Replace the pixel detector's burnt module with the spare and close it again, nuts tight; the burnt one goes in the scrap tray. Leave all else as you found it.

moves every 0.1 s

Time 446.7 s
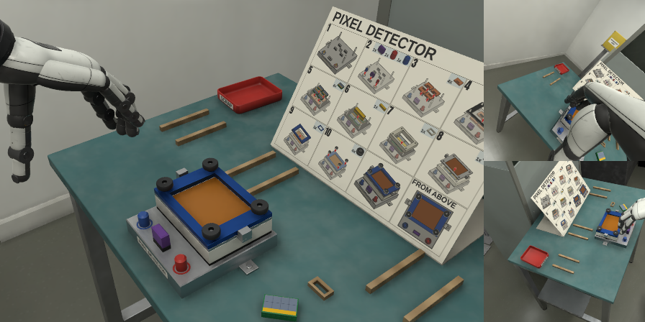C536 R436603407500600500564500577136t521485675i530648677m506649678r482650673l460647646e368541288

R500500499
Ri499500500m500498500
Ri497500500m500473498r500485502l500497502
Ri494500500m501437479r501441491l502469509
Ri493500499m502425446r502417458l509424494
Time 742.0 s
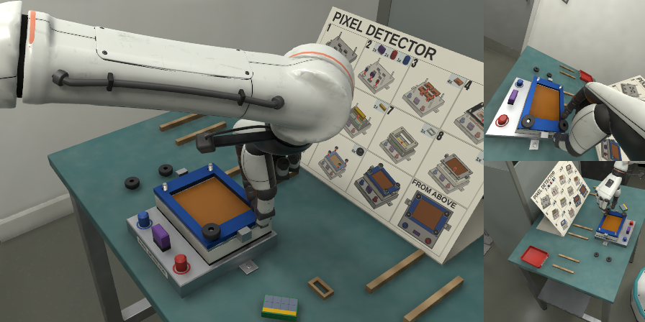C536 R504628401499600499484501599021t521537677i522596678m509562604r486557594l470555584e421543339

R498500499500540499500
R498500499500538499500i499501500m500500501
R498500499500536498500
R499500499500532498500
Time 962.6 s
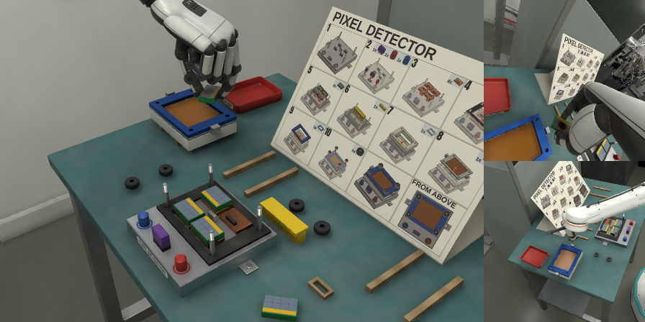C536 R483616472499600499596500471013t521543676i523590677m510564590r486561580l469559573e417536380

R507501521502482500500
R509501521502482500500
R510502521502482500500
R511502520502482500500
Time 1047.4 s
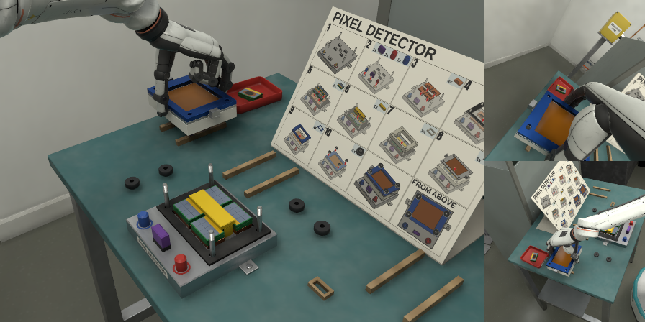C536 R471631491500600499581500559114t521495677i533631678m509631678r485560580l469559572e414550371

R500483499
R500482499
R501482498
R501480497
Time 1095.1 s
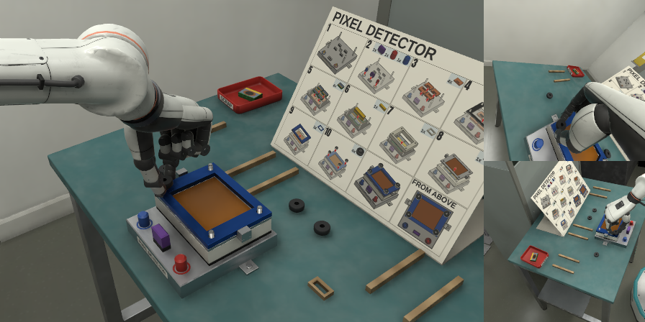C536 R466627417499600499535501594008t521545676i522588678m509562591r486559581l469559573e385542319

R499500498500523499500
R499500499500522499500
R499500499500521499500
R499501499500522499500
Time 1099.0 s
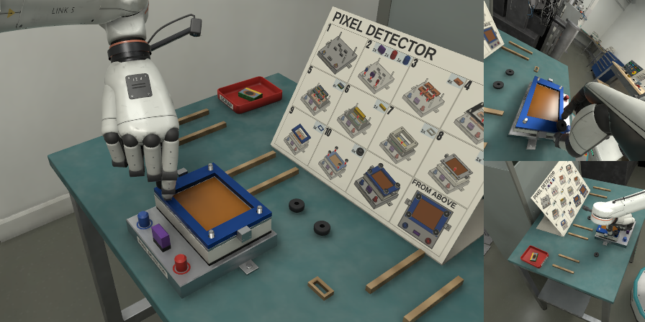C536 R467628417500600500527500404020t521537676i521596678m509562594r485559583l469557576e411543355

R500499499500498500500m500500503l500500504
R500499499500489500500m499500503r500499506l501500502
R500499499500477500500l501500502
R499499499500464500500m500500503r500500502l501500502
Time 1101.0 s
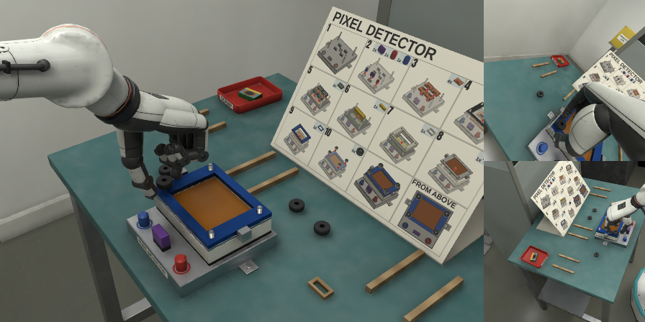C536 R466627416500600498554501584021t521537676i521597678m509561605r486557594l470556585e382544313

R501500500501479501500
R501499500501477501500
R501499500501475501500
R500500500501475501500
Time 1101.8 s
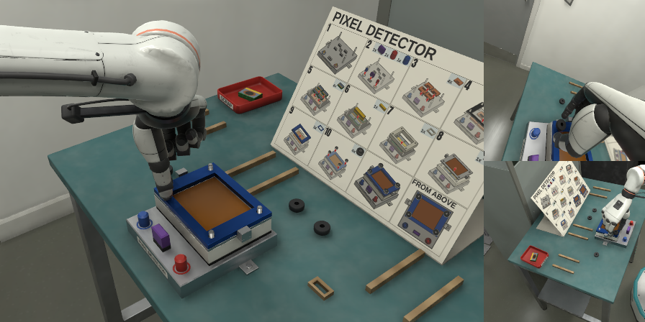C536 R466627416502600500475501597021t521537676i521597678m509561605r486557594l470556585e396540329

R500500500499472502500
R500500500499483501500
R500500500499493501500
hold
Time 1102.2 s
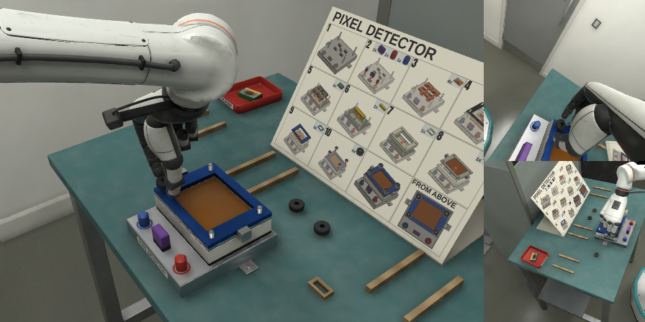C536 R466627417502600500449501586021t521537676i521597678m509561605r486557594l470556585e404540335

Ri500498500
Rt500504501i500494500
Ri500494500
Rt500504500i500493500
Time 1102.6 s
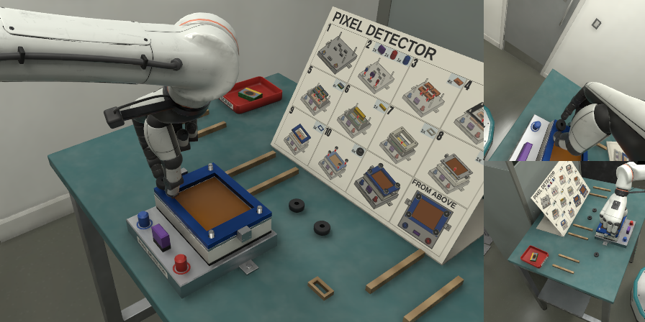C536 R466627417501600499449501586016t521539677i521592678m509561605r486557594l470556585e404540335

Rt500506500i501493500
Ri500498500
R500500499t500505500i500499499
Rt500502499i501493498
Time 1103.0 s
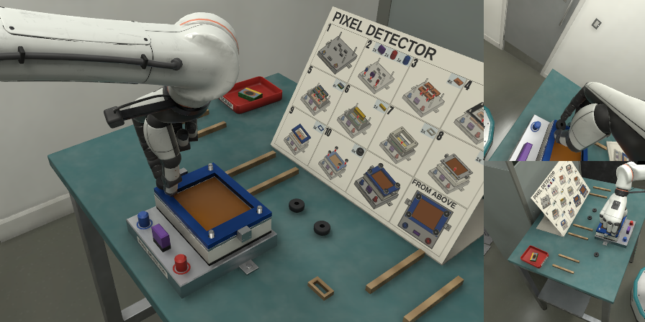C536 R466627417501600499449501586010t521544677i522590679m509562605r486557594l470556585e404540335

Rt500505498i501489498m500500497r500500497l500500498
Rt501509497i502485496m500499495r500500496l500500496
Rr500500496l501500496
R500500498500505500500m500500495r500500496l501501496
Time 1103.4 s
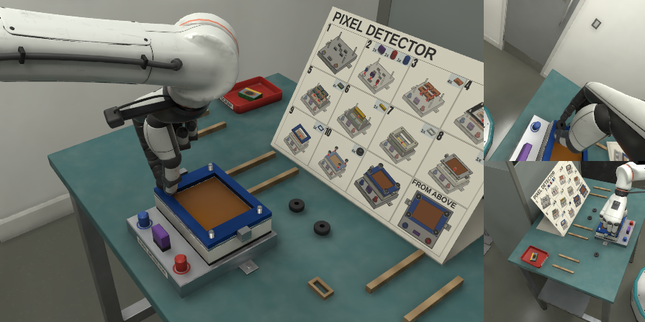C536 R466627417501600499450501587009t521544676i522588678m509561601r486557589l470556581e404540335

R500499498500512500500t501510498i502488497m500500495r500501496l501501496
R500499498500520500500m500500496r500501496
R501499498500527500500m500500496r500501496l500501497
R500499498501530499500m500500496r500501496l500501497
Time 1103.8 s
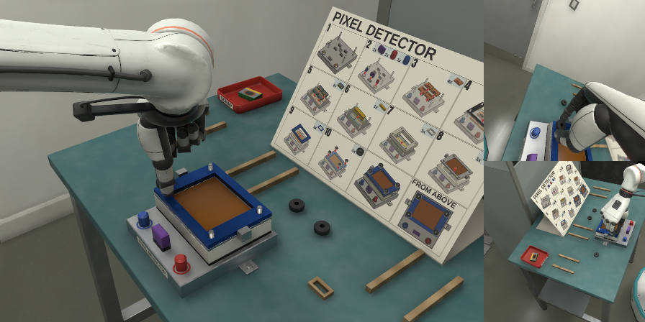C536 R466627417499600499482501598009t520545677i522588679m510561595r486558584l470558576e397540330

R500500499501531498500m500500496r500501496l500501497
R500500498500531499500m500501496r500501497l500501497
R500499498500529499500
R500500498500527498500t503509497m500502498r499502498
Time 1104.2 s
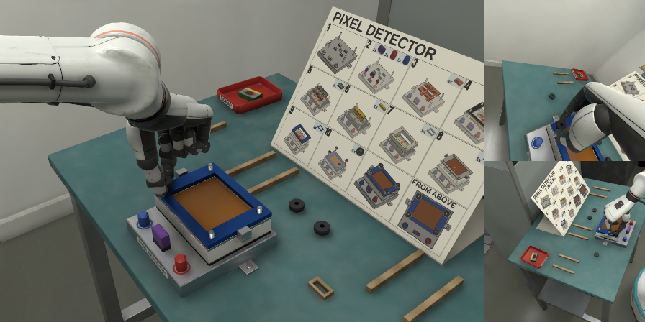C536 R466627417499600499526502596009t520545677i522588679m510563590r486559581l469559573e386542321

R500500498500525498500
R500500498500523499500
R500500499500522499500
R499500499500522499500
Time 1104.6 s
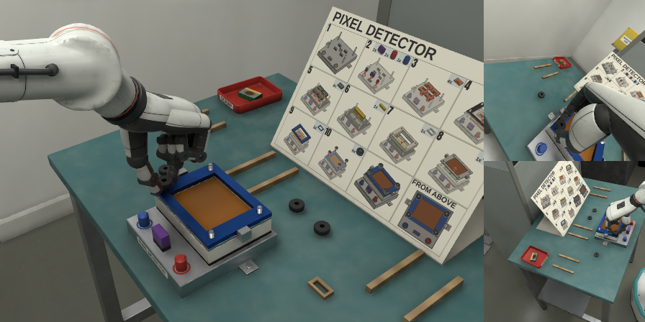C536 R466627417499600499558501581010t521545676i522588679m510564589r485560580l469559573e382543314

R499500499500522499500
R500500499500521499500
R499500499499522499500
R499500499499523499500
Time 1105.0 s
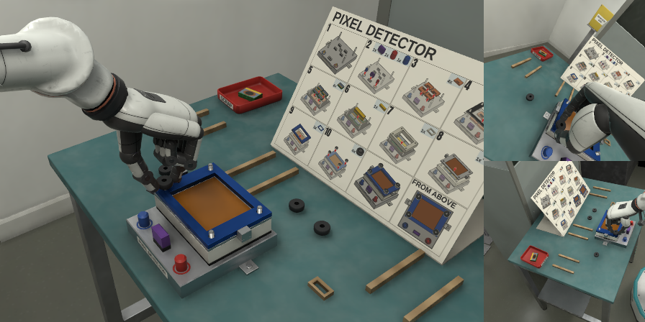C536 R466627417499600500579501561010t521545676i522588679m510564589r485560580l469559573e384544310

R500500499499525500500
R500500499499528500500
R500500499499530499500
R501500500499532499500
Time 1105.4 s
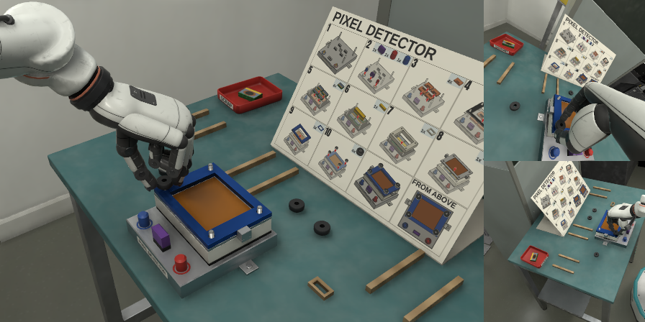C536 R467627417500600501598500518010t522544676i522587679m510564589r485560580l469559573e390543312

R501501500499532500500
R501501500499531501500
R501500499499532501500
R500500499499532500500
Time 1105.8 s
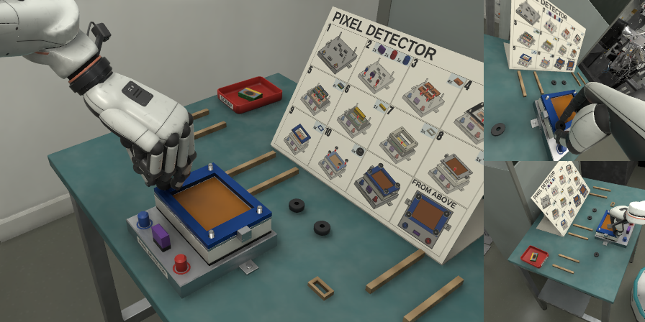C536 R467627417500600501595500469010t521543676i522586678m510564589r485560580l469559573e397540324

R500500500498532500500
R501500500498532501500
R501500500499532501500
R501500500500532501500
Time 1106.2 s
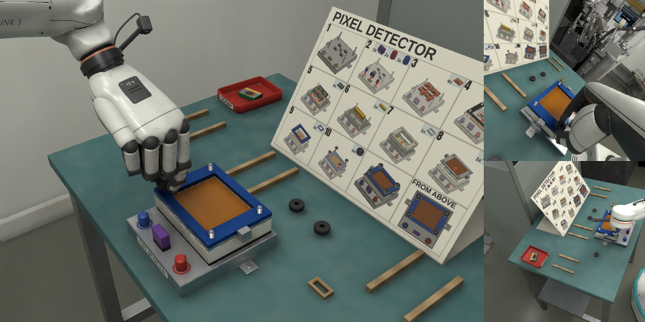C536 R467627417501600501570500429010t520543676i522586678m510564589r485560580l469559573e403540340

R500500500500532501500t504511498r500501499
R500500500499532501500
R500500500499527501500
R501500500500520501500
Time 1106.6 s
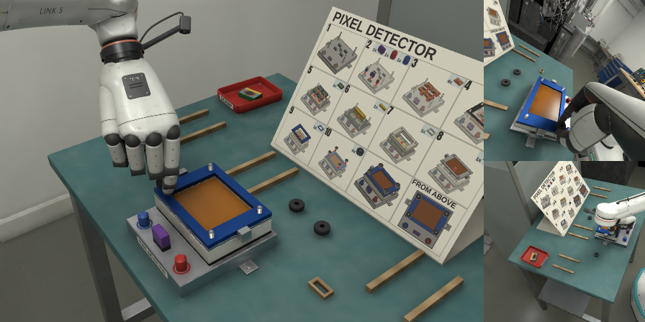C536 R467627417501600500537500407010t521544676i522587679m510564589r486561580l469559572e409542352

R501500499500512501500
hold
R501500499500501500500
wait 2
Rt503507498i501493498
Rt501502500i500498500
Rt500499500i500501500
Rt500499500i500501500
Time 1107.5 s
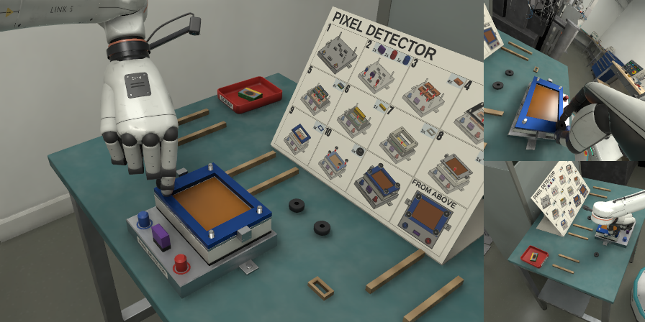C536 R467627416500600500527500404012t520542677i522588679m510564589r486561579l469559572e410543355

Rt500498500i500502500
Rt500498500i499502500
Rt500494500i499508500m500500503r500499502l500499502
Rt501494500m499501506r501495505l501496504
Rt501497500i500505499m499499506r500497508l501497508
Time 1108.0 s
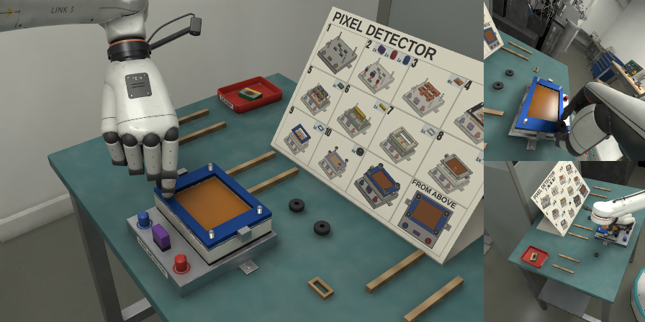C536 R467627416500600500527500404022t520537677i521595679m509564593r486558582l469557575e411543355

Rm499498510r500499505l501499505
Rr500500503l501500503
Rm500500507r500500503l500500502
R500499499500497500500l500500503
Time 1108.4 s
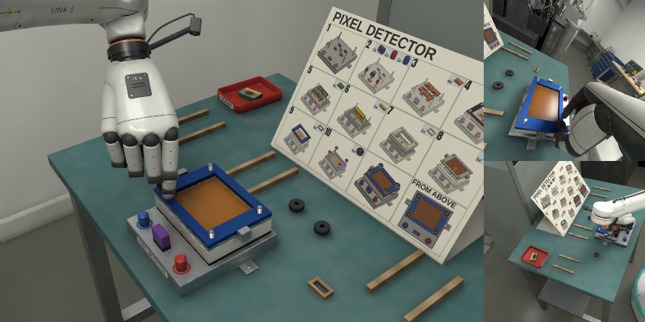C536 R467627416500600500527500404022t521536677i522597678m509562603r486557589l470555581e410543355

R500499499500488500500r500500503
R500500499500476500500m500500501r500500503l501500503
R500500499500463500500m500500501r500500503
R500499499500454500500
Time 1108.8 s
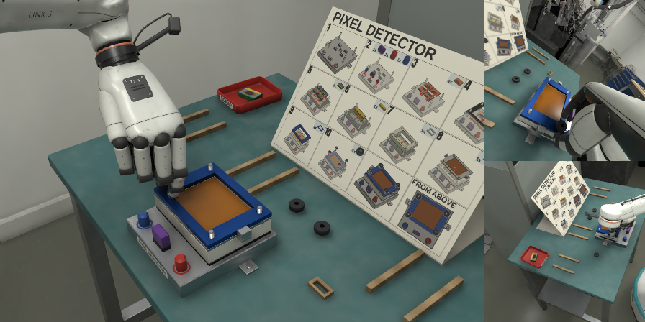C536 R467628417499600500558500419022t521536677i522597678m509562605r486557593l470555584e406541347

R499498499501451500500
R499498499501450500500
R500499499501451499500
R500499499501452499500
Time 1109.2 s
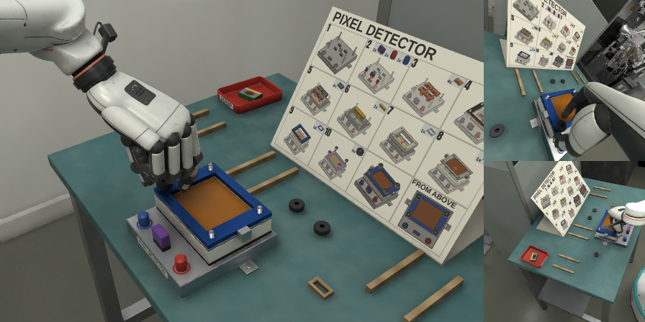C536 R467628417499600498598501481022t521536677i522597678m509562605r486557593l470555585e397540325

R499498499502458499500
R499498499502463500500
R500498499502468500500
R500498499502473500500
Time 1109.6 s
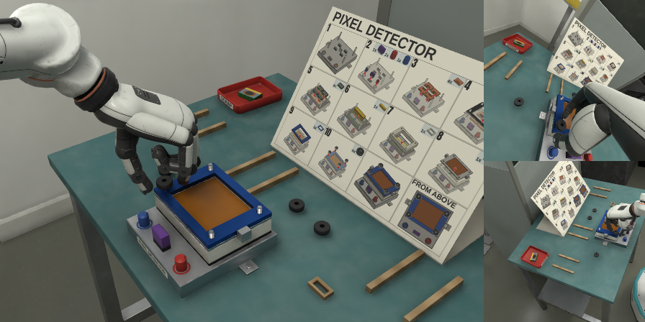C536 R467628417499600498592502539022t521536677i522597678m509562605r486557593l470555585e389543312

R500499499502477500500
R501499499502478500500
R501499499501478500500
R501499499501478500500
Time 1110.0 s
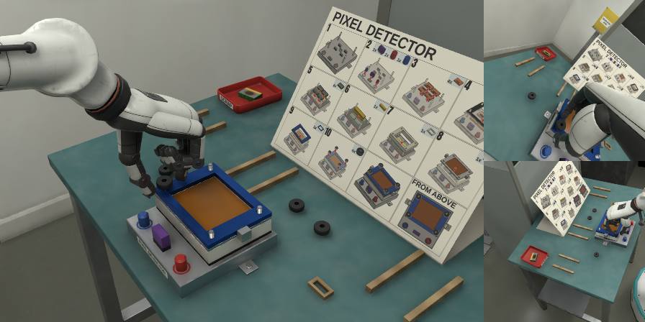C536 R466627417500600498573502568022t521536677i522597678m509562605r486557593l470555585e384544311

R501499500501479500500
R501499500501479500500
R500500499501479501500
R500500499501478501500
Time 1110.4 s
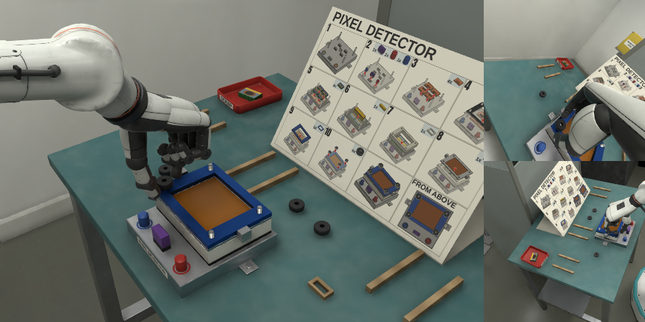C536 R467627417501600498547501588022t521536677i522597678m509562605r486557593l470555585e383543315

R501499500501477501500
R501499500501475501500
R501499500501474501500
R500500500501473501500
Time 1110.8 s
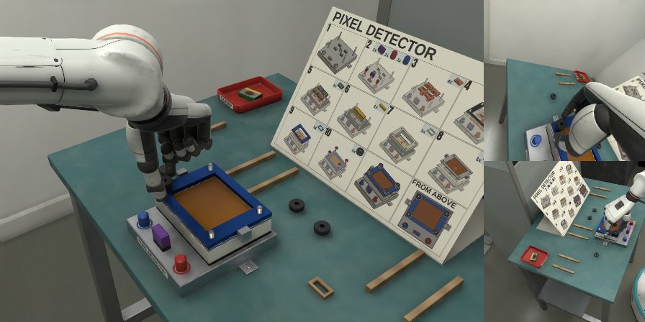C536 R467627417501600499516501599022t521536677i522597678m509562605r486557593l470555585e387541322

R500500500500468501500
R501501499499465502500
R501501500499468502500
R500500500500473502500
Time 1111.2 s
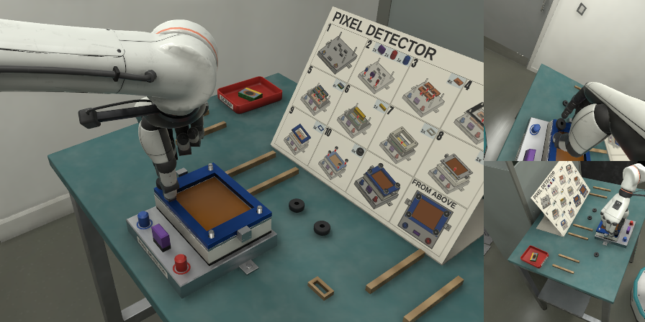C536 R467627416502600500463501593022t521536677i522597678m509562605r486557593l470555585e400540332

R500499500500483502500
hold
R500500499499499501500
Rt500502500
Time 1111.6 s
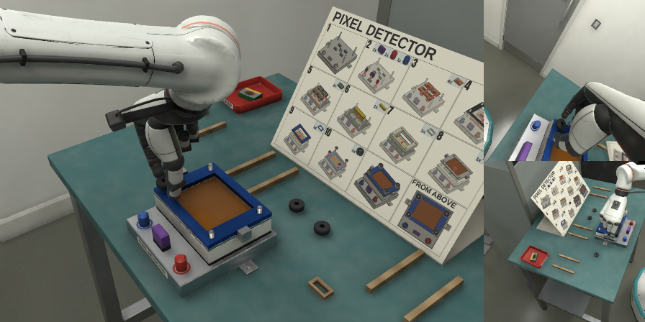C536 R467627416501600500449501586022t521536677i522597678m509562605r486557593l470555585e405540335

Rt500505500i499496500
Rt500505500
Rt500505500i500495500
Rt500504500i500495500
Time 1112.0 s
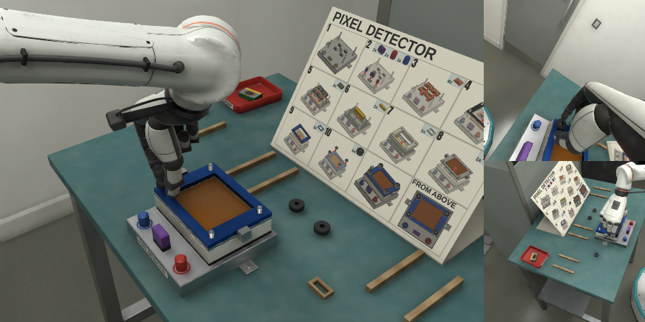C536 R467627416501600500449501586015t521542677i521593678m509562605r486557593l470555585e405540335

Rt500504500i500495500
Rt500504500i500499500
Rt500504500
Rt500502499i501495499
Rt500505498i501491498m500500497r500500497l500500498
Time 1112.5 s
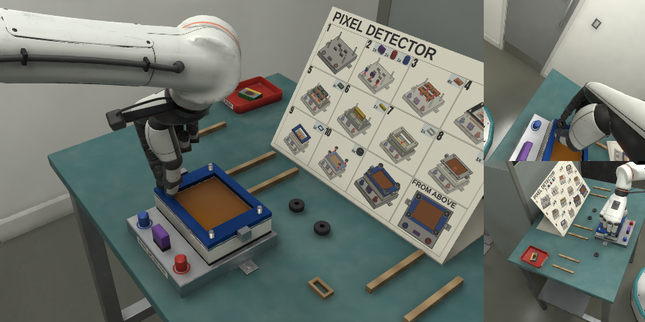C536 R467627416501600500449501586010t521545677i522591678m509562605r486557593l470555585e405540335

Rt501508497i502487497m500499495r500500496l500500496
R499499500500506500500t501509498r500500496l501500496
R499499499500513500500i501490497m500500495r500500496l501501496
R499499499500520500500m500500495r500500496l501501496
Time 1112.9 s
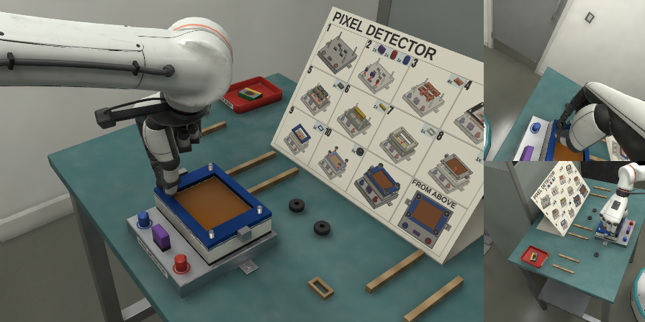C536 R467627417500600499457501590009t521545676i522589678m509562600r486557588l471556580e402540333

R500499499500527500500m500500496r500501496
R500499499501531499500m500500496r500501496l500501497
R500499499501533498500i501491498m500500496r500501496l500501497
R499499499501531498500m500500496r499501496l500501497
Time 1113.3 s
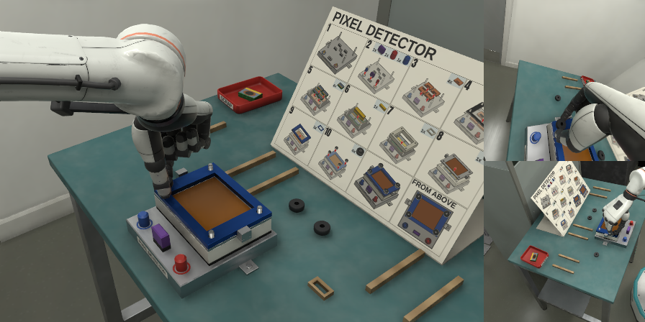C536 R467628417499600499501501600009t521545677i522589678m509562594r486558583l470557575e391541325

R499499500501528499500t502510497m500501496l500501497
R499499500501527499500r499502498
R500499500500525499500t503509498m500502498l499501499
R500499500500523499500
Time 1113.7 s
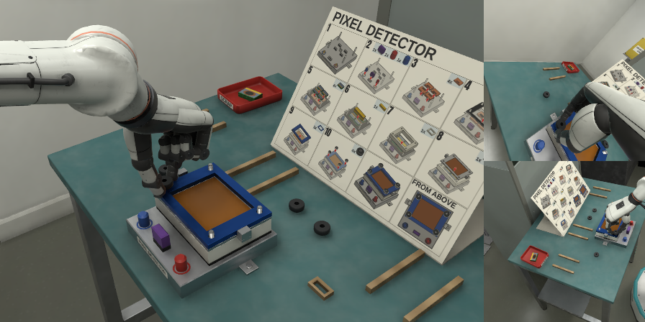C536 R467628417499600499545502590010t521545676i522588678m509564589r486560580l469559572e383543317

R500499500500522499500t503510498r500502499
R499499500500522498500
R499499501500521498500
R500499500500521499500
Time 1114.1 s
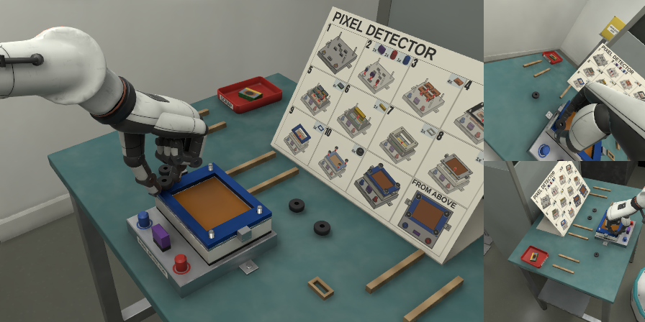C536 R467627417499600499571501570010t521545677i522588678m510564589r486561579l468559572e383544311

R500499500500522500500
R500499500500523499500
R500499500499526499500
R501499501499529499500
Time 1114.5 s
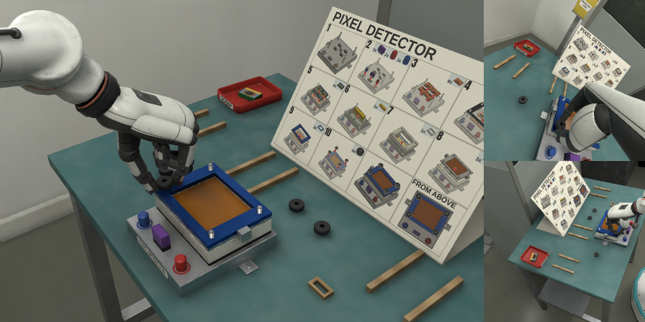C536 R467627416499600500592501539010t521545677i522588678m510564589r486561579l468559572e387544310

R501499501499530499500
R501499501499531499500
R501500501499532500500
R501500501499531500500
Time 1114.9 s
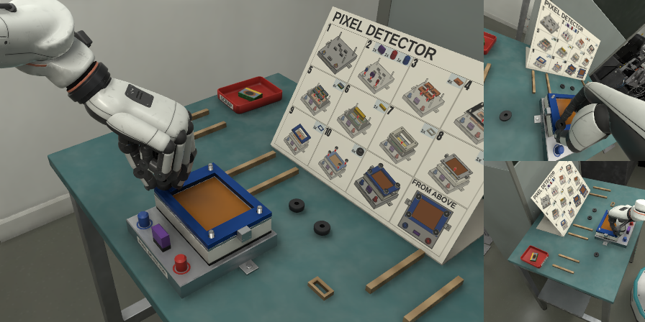C536 R467627417500600501600500492010t521544677i522588678m510564589r486561579l468559572e394541318

R502500501499532500500
R502500501499532500500
R502499501499532500500t504511497i501494498
R502499501499532500500
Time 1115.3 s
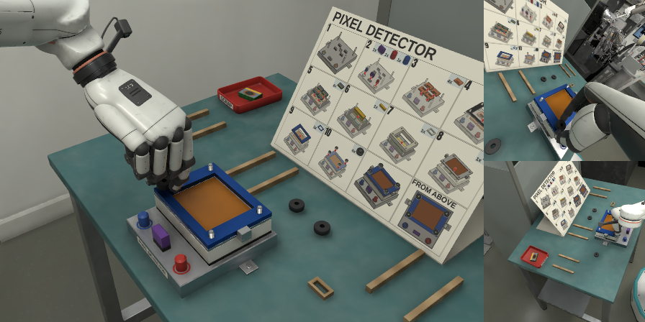C536 R467627417500600501584500446010t520544677i522588678m510564589r486561579l468559572e400540333

R502500501499532501500
R502499501499531501500
R502499501499532500500
R503500500500532500500
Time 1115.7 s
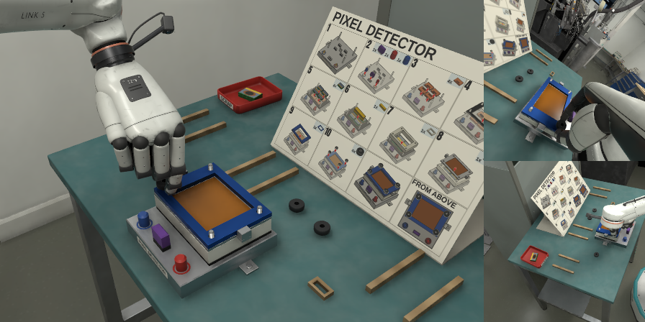C536 R467627417500600501550500413009t521545676i522588678m510564589r486561579l468559572e406541348

R502500500500527500500
R501500500500520501500
R501500499500511501500
hold
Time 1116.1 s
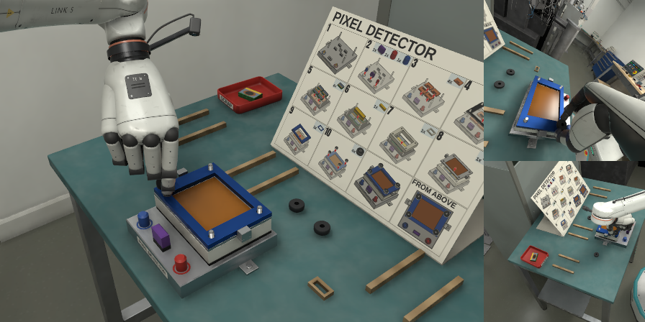C536 R467628417500600501527501404009t521546676i522589678m510564589r486561579l468559572e411543355

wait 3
Rt503506499i501495499
Rt500501500i500499500
Rt500499500i500501500
Rt500499500i500502500
Rt501498500i500502500
Rt501498500i500503500
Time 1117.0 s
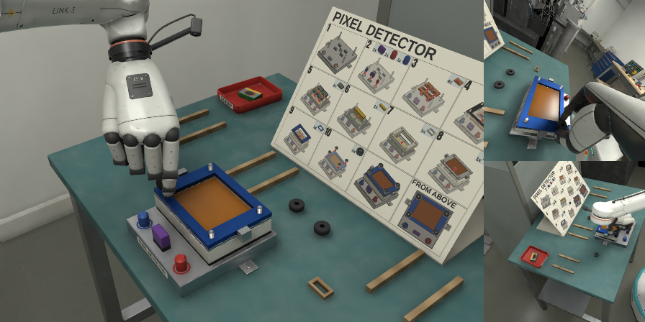C536 R467628417500600501527501404013t521543677i522591678m510564589r486561579l468559572e411543355

Rt501493500i500505500m500498504r500498503l501498503
Rt500494500m500497506r500496505l501497504
Ri499503500m500498510r500497509l501498507
Rm499500509r500499506l501499505
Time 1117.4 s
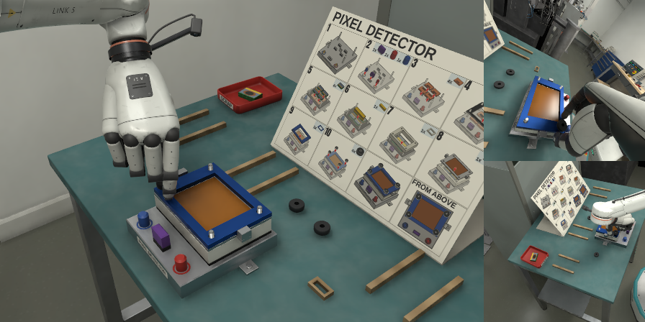C536 R467628417500600501527501404020t521537677i521596678m510561598r486557587l469556579e411543355

R500499499500496500500t500499500m499500503r500500503
R500499499500487500500m500500503r500500503l501500502
R500499499500475500500m500500503l500500502
R499499499500462500500r500500503l500500502
